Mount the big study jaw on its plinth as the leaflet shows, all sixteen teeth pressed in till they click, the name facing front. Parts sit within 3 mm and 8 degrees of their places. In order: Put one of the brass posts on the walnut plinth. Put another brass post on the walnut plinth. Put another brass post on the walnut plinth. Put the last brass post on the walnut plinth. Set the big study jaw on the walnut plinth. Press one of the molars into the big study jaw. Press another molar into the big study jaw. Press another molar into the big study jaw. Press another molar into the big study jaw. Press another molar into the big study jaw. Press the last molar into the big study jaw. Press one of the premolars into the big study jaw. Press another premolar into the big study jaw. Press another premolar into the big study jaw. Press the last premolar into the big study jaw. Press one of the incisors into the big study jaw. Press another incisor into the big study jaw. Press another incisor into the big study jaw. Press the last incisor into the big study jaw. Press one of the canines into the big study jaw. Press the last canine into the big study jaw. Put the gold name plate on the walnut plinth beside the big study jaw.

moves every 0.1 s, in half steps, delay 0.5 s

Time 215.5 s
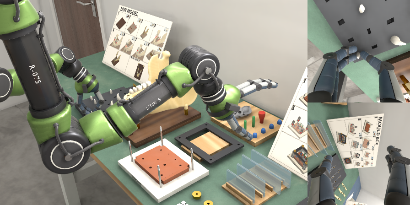C530 R551638469580549534541413527126t500425646i512574647m488574647e437621423 L419694583500600501600500498005t500511644i512488645m488489645e367621506

Lt500497499
hold
Lm501505498
hold
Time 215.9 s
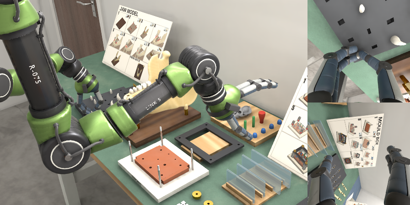C530 R551638469580549534541413527126t500425646i512574647m488574647e437621423 L419694583500600501600500498001t500508644i512488646m488491644e367621506

hold
L499496499
L499492499
L499484499
L499478499
L500468497
L504460493
L518446487
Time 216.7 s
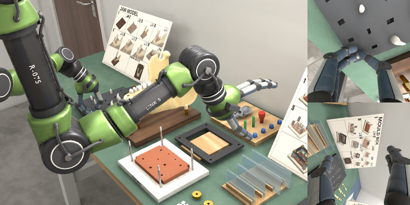C530 R551638469580549534541413527126t500425646i512574647m488574647e437621423 L419694583500600501600500498001t500508644i512488646m488491644e367621506

L532436478
L549424469500502500500
L562418459500506500500
L570414454500506500500
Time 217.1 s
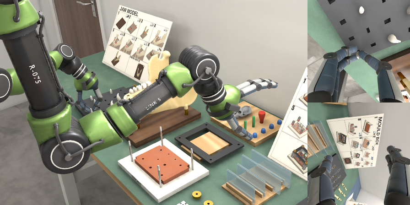C530 R551638469580549534541413527126t500425646i512574647m488574647e437621423 L419689583500600501600500498001t500508644i512488646m488491644e366621505

L574414449500506500500
L578418445499506499500
L582422441499506499500
L585430438499508499500
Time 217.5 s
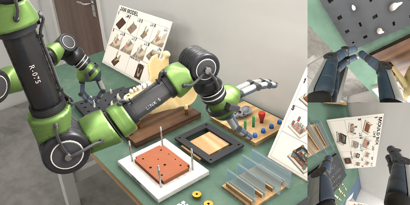C530 R551638469580549534541413527126t500425646i512574647m488574647e437621423 L426677579500600502600500497001t500508644i512488646m488491644e365621504

L587440436
L581456439499506499500
L575470445
L561488454499504499500
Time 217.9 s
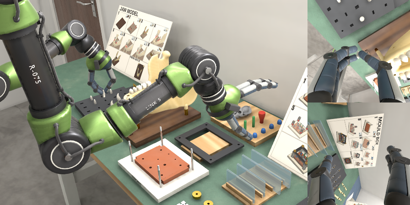C530 R551638469580549534541413527126t500425646i512574647m488574647e437621423 L440664570499600502600501494001t500508644i512488646m488491644e365621507

L550504462
L535516473
L522524483500502500500
L511524491
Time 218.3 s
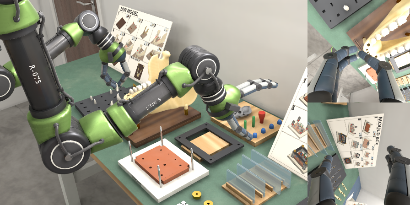C530 R551638469580549534541413527126t500425646i512574647m488574647e437621423 L452656561500600502600501490001t500508644i512488646m488491644e368621510

L504520496
L499512499
hold
hold
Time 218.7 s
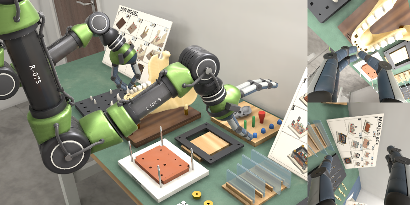C530 R551639469580549534541413527126t500425646i512574647m488574647e437621423 L461657555499600501599501489001t500508644i512488646m488491644e372621513

hold
hold
hold
hold
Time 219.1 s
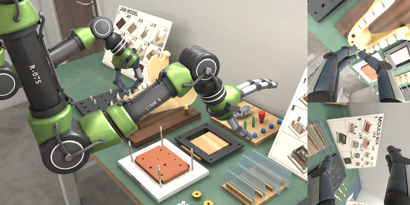C530 R551638469580549534541413527126t500425646i512574647m488574647e437621423 L462660555499600501599501488001t500508644i512488646m488491644e371621513

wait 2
L501504496500504500500
L504508496500508500500
L504510496500508500500
L503510497
L499512499
L499512499
L496510499
L499508499
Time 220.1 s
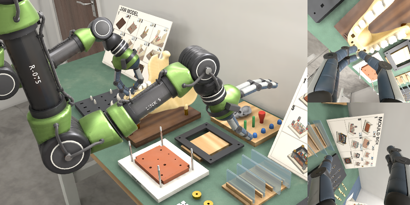C530 R551638469580549534541413527126t500425646i512574647m488574647e437621423 L462661554499600501599501486001t500508644i512488646m488491644e372621513

L499506499
L499504499
hold
hold
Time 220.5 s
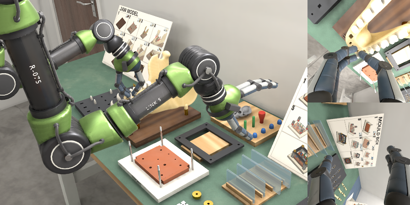C530 R551638469580549534541413527126t500425646i512574647m488574647e437621423 L463663554499600501599501484001t500508644i512488646m488491644e372621513

L497500500
hold
hold
L499504499
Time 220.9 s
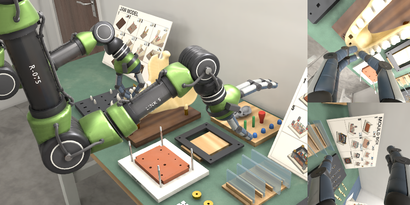C530 R551638469580549534541413527126t500425646i512574647m488574647e437621423 L463664554499600501599501484001t500508644i512488646m488491644e372621513

L499506499
L499510499
L499510499
L499510499
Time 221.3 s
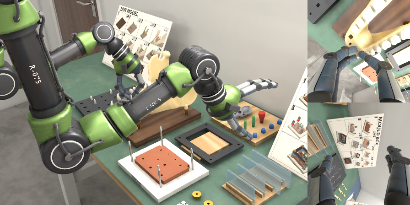C530 R551638469580549534541413527126t500425646i512574647m488574647e437621423 L463665554499600501599501484001t500508644i512488646m488491644e372621513

L499512499
hold
hold
hold
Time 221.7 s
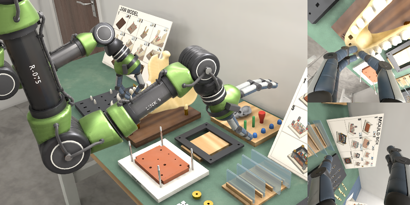C530 R551638469580549534541413527126t500425646i512574647m488574647e437621423 L463665554499600501599501484001t500508644i512488646m488491644e371621513

L499504499t500499500m500503499
L499500499t500501500m500501500
L499498499i500499500m500499500
L497496500
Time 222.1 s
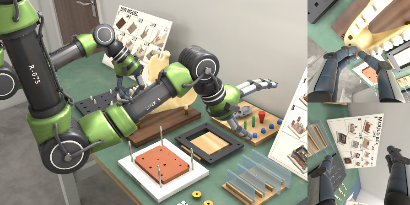C530 R551638469580549534541413527126t500425646i512574647m488574647e437621423 L463666554500600501599501484000t500507644i512489646m488491644e372621513

Li500501500
L497494500
hold
L499492499m500501500
L499484499
L497476500
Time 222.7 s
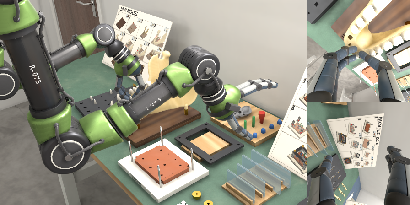C530 R551639469580549534541413527126t500425646i512574647m488574647e437621423 L463666554499600501599501484002t500508644i512488646m488489644e371621513

L496474504
L490476510t500503500i500499500
L476478530t500504501m500499502
L460480550500498500500t500505501i500498501m500498502
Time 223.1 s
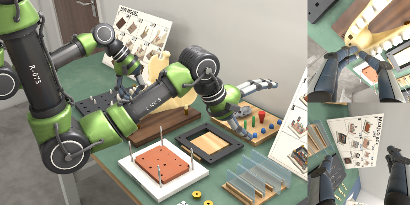C530 R551638469580549534541413527126t500425646i512574647m488574647e437621423 L463665554499600501599501484002t500508644i512489646m488489644e371621513

L440486573500496500500m500498502
L428498586500494500500
L420510598500492500500t500501501
L417518600500492500500m500499500
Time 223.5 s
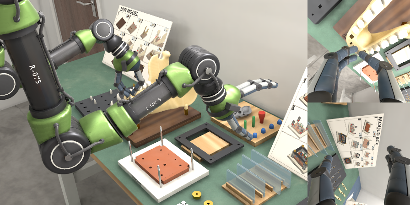C530 R551638469580549534541413527126t500425646i512574647m488574647e437621423 L462661555500600501599501484003t500509644i512489646m488490644e372621513

L415526602500492500500
L415530599501492501500
L415538596501492501500
L418544596501492501500
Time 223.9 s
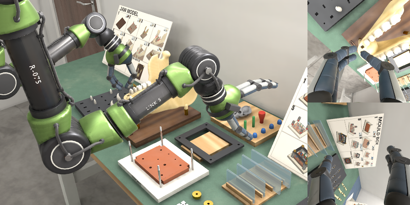C530 R551638469580549534541413527126t500425646i512574647m488574647e437621423 L452660567500600501599500487008t500513645i512488646m488488646e371621513

L420548598501492501500
L421550596501492501500
L425548589501494501500
L431546580501494501500
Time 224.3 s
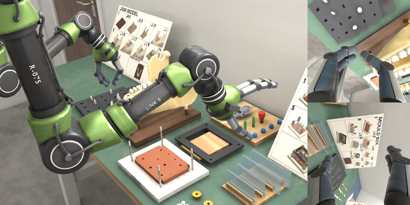C530 R551638469580549534541413527126t500425646i512574647m488574647e437621423 L438664584500600501600500492009t500514646i512487646m488487646e372621516

L443542567
L454538556503496500500
L467536540
L476534527
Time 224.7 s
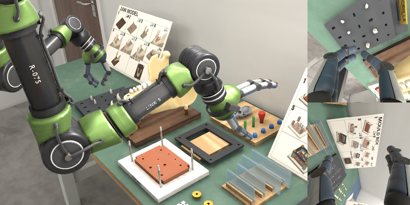C530 R551638469580549534541413527126t500425646i512574647m488574647e437621423 L425673600500600501600500496009t500514646i512487646m488487646e373620523

L486530514
L492522506
L496514501
hold
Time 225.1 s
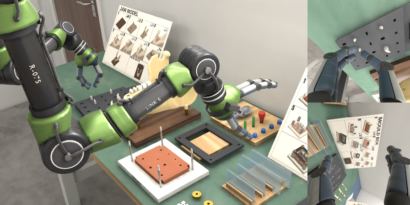C530 R551638470580549534541413527126t500425646i512574647m488574647e437621423 L417679611500600501600500498009t500514646i512487646m488487646e374619529

L499502499500500500500
hold
hold
hold
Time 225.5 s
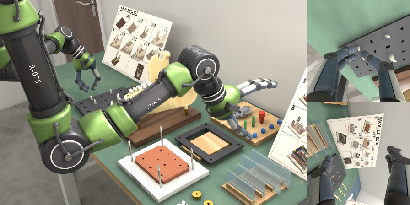C530 R551638470580549534541413527126t500425646i512574647m488574647e437621423 L414685615500600501600500499009t500514646i512487646m488487646e374618532

hold
L500498497
L501496496
hold
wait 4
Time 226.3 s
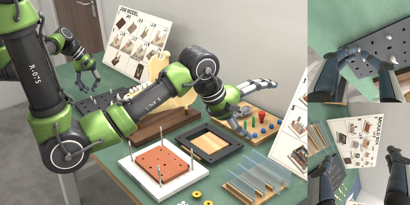C530 R551638470580549534541413527126t500425646i512574647m488574647e437621423 L414686615500600501600500499009t500514646i512487646m488487646e374618532

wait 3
L499514499
L500528500
L500540500
L500540500
L500532500
L499522499
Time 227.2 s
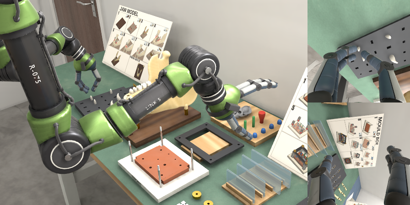C530 R551638469580549534541413527126t500425646i512574647m488574647e437621423 L414685615500600501600500499009t500514646i512487646m488487646e374618532

L499512499
hold
hold
hold
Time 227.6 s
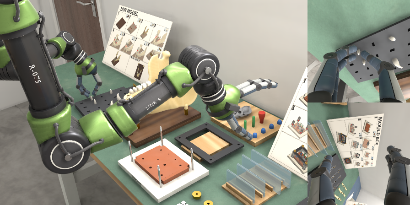C530 R551638470580549534541413527126t500425646i512574647m488574647e437621423 L414692615499600501600501499009t500514646i512487646m488487646e375618533

Lt500495499m500505498
Lt500494498
Lt500494498m500505498
Lt500494498m500505498
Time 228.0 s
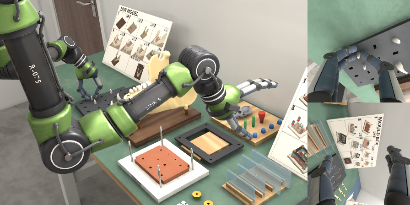C530 R551638469580549534541413527126t500425646i512574647m488574647e437621423 L414694615500600501600500499009t500514646i512487646m488487646e375618534

Lt500494497m500505498
Lt500493497
Lt500494497
Lt500495498
Lt500496498
